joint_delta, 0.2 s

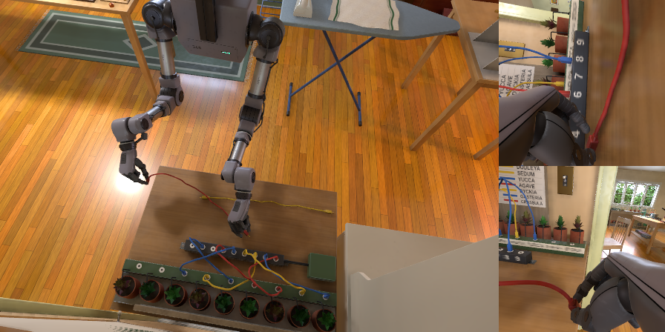R joints 16 -5 105 17 -72 16, 590 -152 87, 17 51 -84, 99 -10 14, 0, tips 15 37 124, 21 57 125, 5 45 63, -12 43 56, -28 40 51. L joints 22 -5 72 -20 -31 -35, 685 283 19, 49 55 -68, -83 53 -18, 11, tips 15 -28 125, 22 -64 126, 5 -44 74, -11 -40 66, -27 -38 59. Torso joints 458. Base. Camera 1010 338 1158, -48 -8 -87, -22 97 3

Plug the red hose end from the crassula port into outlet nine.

R500500500500500500501t506522491i498479490m500500500r500500500l500500500 L500500495497504503499t500500500i500500500m500500499r500500500l500500500 B500500500
